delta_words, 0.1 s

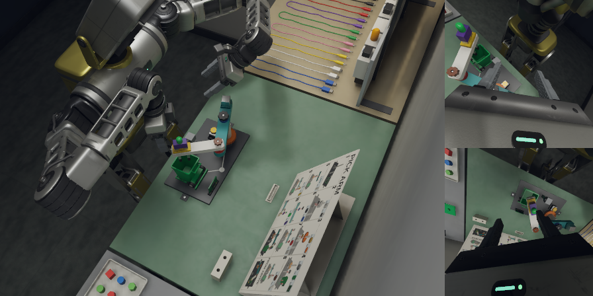R -221 916 615, 1 100 0, -12 0 99, 70. L -114 973 835, -73 67 -9, -12 0 99, 70. Base. Camera 1231, -6 85 53, 100 7 0

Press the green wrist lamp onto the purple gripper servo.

R left 7 up 1 near 14 tipaway 0 open 2 L right 0 tipaway 0
